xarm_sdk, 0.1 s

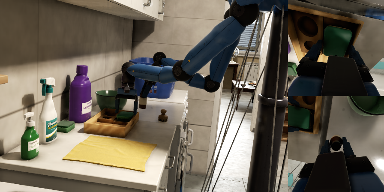R 533 -227 139, 32 13 -94, 38 -92 1, 41. L 588 -39 73, 0 0 -100, -100 -1 0, 86. Base. Camera 213 1625 479, 17 -97 -18, -98 -18 7
right.set_servo_cartesian([533.4, -226.7, 139.0, 179.7, -20.1, 22.7])
right.set_gripper_position(367)
left.set_servo_cartesian([587.9, -39.1, 72.6, -179.9, -0.1, -89.6])
left.set_gripper_position(779)
base.move(0.0, 0.0, 0.0)

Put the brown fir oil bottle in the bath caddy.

right.set_servo_cartesian([534.4, -225.2, 140.6, 179.7, -20.2, 22.7])
right.set_gripper_position(323)
left.set_servo_cartesian([587.4, -39.1, 74.4, -180.0, -0.1, -89.6])
left.set_gripper_position(850)
base.move(0.0, 0.1, 0.0)
